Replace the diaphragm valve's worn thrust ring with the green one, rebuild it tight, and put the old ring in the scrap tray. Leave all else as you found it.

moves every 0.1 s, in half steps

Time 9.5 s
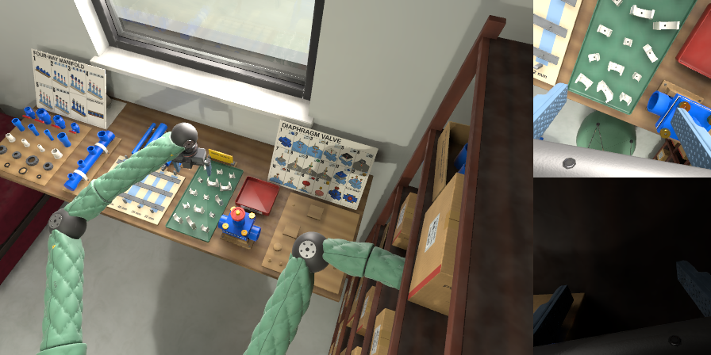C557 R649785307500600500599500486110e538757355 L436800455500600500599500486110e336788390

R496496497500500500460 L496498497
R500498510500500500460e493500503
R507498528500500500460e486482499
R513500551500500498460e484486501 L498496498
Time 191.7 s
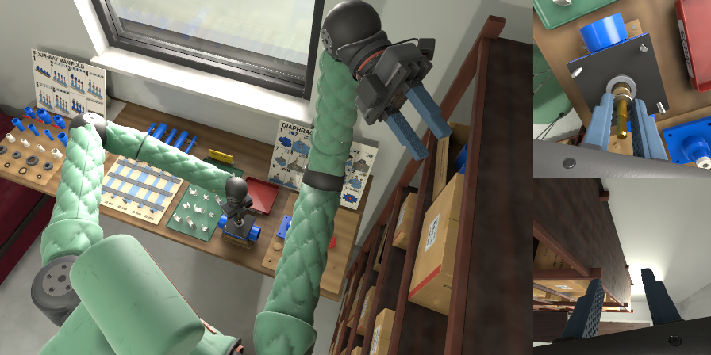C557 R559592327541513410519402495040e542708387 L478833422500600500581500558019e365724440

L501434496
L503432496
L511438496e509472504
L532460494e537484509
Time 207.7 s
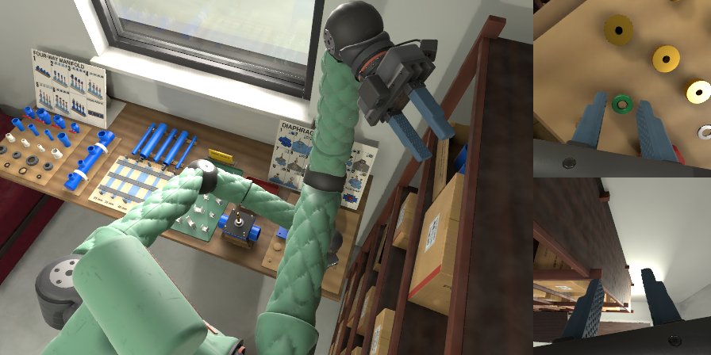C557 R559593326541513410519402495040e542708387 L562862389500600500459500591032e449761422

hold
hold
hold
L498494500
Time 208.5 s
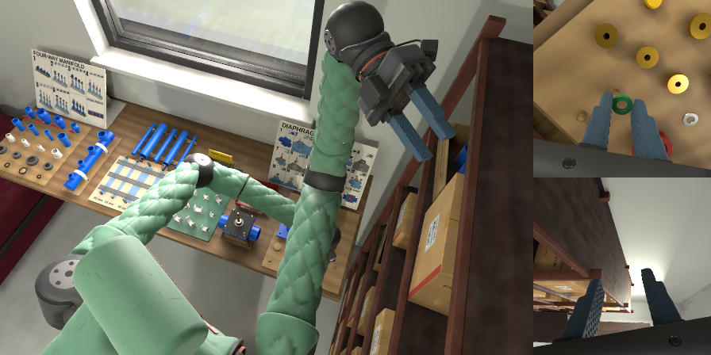C557 R560593326541513410519402495040e542708387 L557853390500600500467500594021e446757426

L414440532500546500500
L395436539500556500500
L384430543500562502500
L382428542500564502500
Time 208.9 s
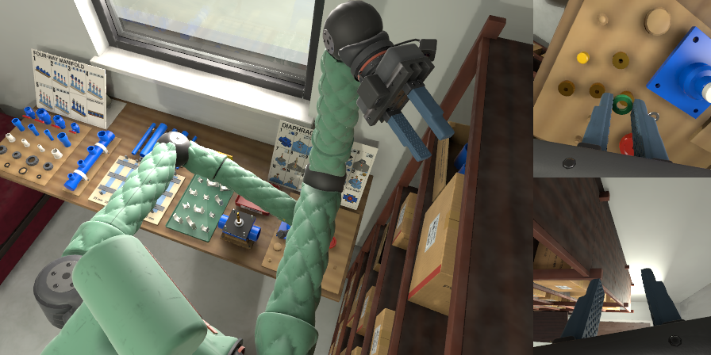C557 R559592326541513410519402495040e542708387 L536840399501600501507499600021e427743437

L383428545500564502500e393428536
L383430545500562502500e388428529
L384430543498564502500e388430521
L384430543498564502500e381434514
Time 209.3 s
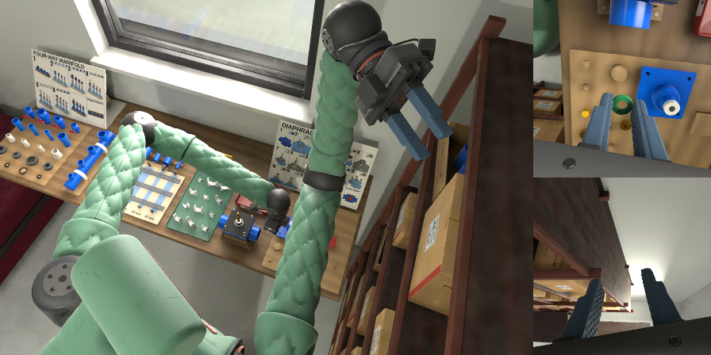C557 R559592326541513410519402495040e542708387 L512825408501600500551499586021e403727444

L384430543500564502500e383434506
L386432543500562502500e382440498
L388446542500560502500e386450490
L394462541500556502500
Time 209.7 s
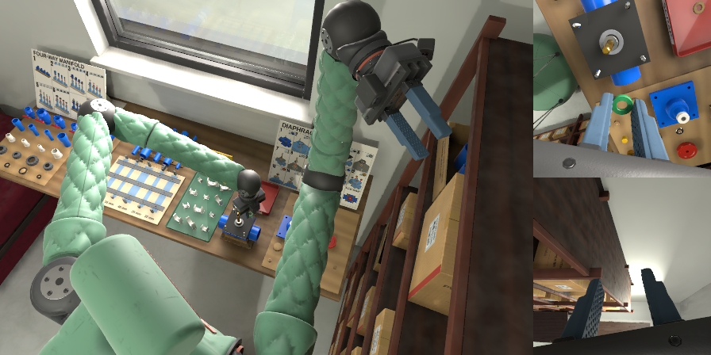C557 R558592326541513410519402495040e542708387 L490814417501600500580499560021e376713443

L421482530500540502500
L448496518500526502500
L474504507
L494504501502504500500
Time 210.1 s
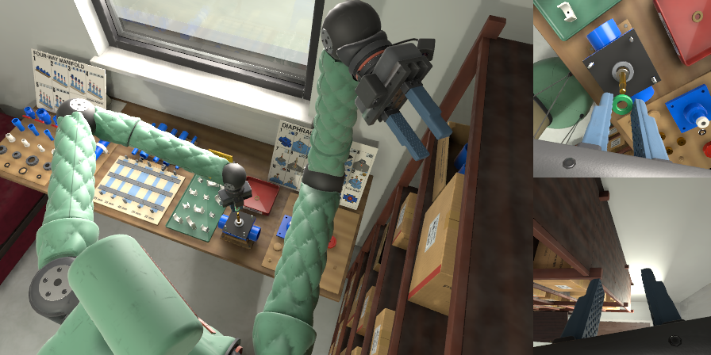C557 R559592326541513410519402495040e543708387 L478812422500600500591500541021e363710441

hold
hold
L501498496500500500500
hold
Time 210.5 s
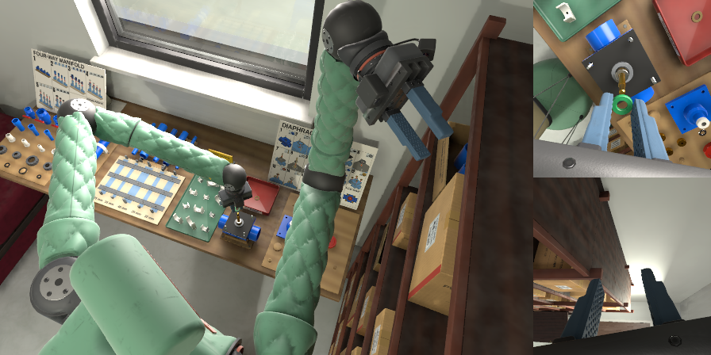C557 R559592326541513410519402495040e542708387 L478813422500600500591500541021e363710441

hold
L500496498
L503496496
L505496497
hold
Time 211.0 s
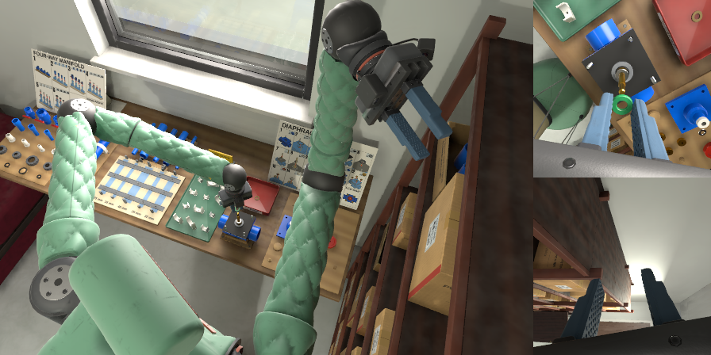C557 R559592326541513410519402495040e542708387 L478813422500600500591500541021e363710441

hold
hold
L499514496
L501530496
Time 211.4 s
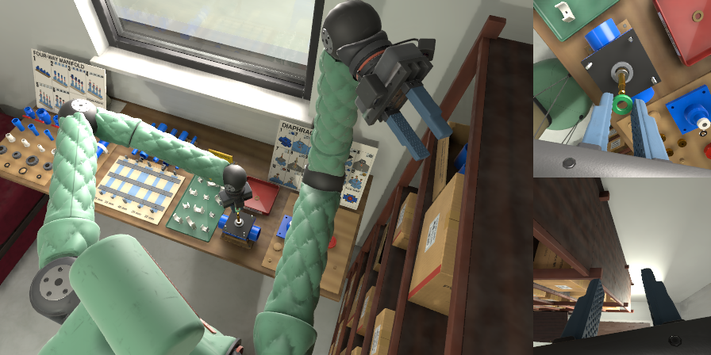C557 R559592326541513410519402495040e542708387 L478815422500600500591500541021e363711441

L501536496
L500532498e516516503
L500536498
L501540496
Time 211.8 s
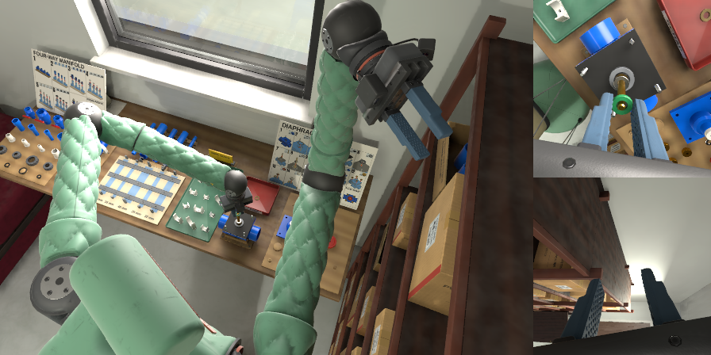C557 R559592326541513410519402495040e542708387 L478823422500600500591500541021e365715441

L501544496
L500546498
L500546498
L501544496
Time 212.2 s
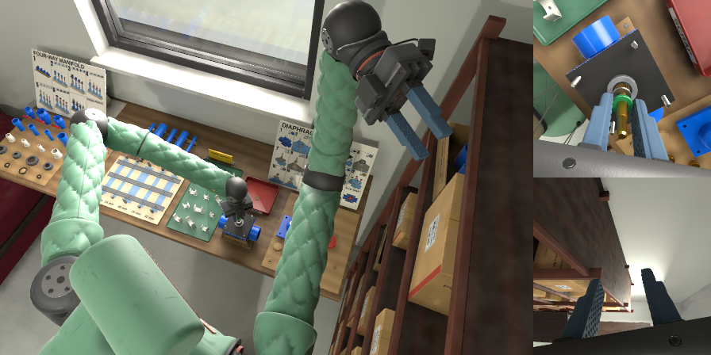C557 R559592326541513410519402495040e542708387 L478834422500600500591500541021e367721441

L501528496
L501512496
L500502498
hold
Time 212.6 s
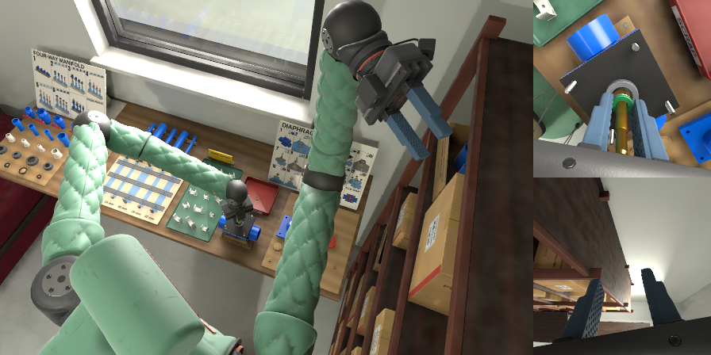C557 R559592326541513410519402495040e542708387 L478837422500600500591500541021e368724441

hold
hold
L501496496500500500514
L501496496500500500507
hold
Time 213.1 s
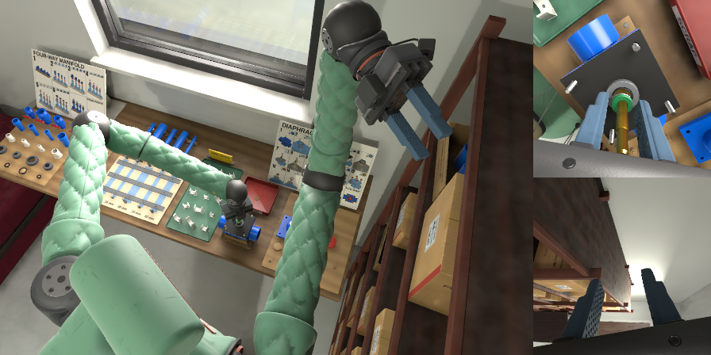C557 R559592326541513410519402495040e542708387 L478837422500600500591500541028e368724441

hold
L500494498
L500474498e504484503
L500450498
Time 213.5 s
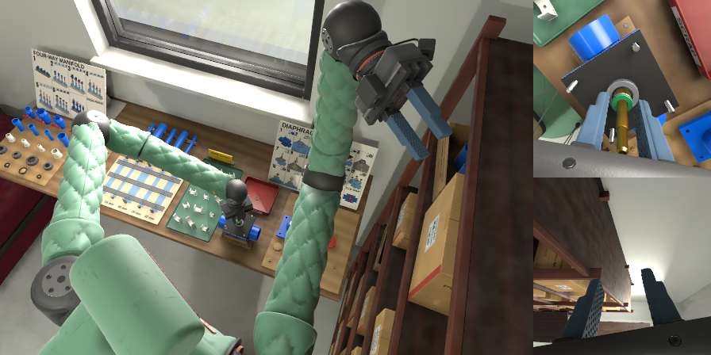C557 R559592326541513410519402495040e542708387 L478836422500600500591500541028e368722441

L503430496
L501424496
L505430497
L513440498
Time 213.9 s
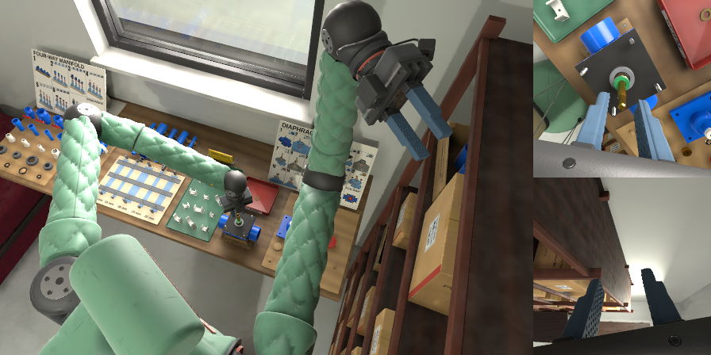C557 R559592326541513410519402495040e542708387 L478820422500600500591499541028e365715441

L534464494
L558484493500500502504e562498514
L585508490e597512517
L608528490e617530515
